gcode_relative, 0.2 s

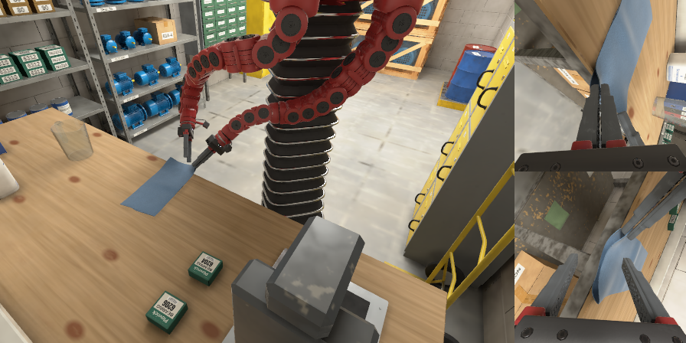R -15 -546 911, 78 -11 -61, 61 -9 79, 64. L 57 -513 920, 15 -77 -62, 11 -60 79, 2. Camera 976 -476 1583, -77 19 -62, 22 98 2

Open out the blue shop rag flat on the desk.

T1 G91 G1 X2.0 Y0.9 Z-2.1 A0.1 B0.1 C-0.6 S64.0
T2 G91 G1 X-1.1 Y0.3 Z-3.4 A0.0 B0.0 C0.0 S3.0
